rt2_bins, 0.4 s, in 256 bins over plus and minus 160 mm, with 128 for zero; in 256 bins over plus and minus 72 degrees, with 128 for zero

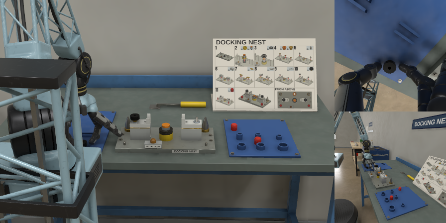R 450 33 25, 0 0 -100, 57 -82 0, 43, tips 0 -34 176, 30 125 157, 0 32 178, -30 124 157. Base. Camera -911 -462 750, 91 13 -40, 14 -99 -1

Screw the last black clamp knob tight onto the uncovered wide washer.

0 128 128 128 128 128 128 220 128 134 128 128 127 129 128 121 128 128 128 128 128 128 128
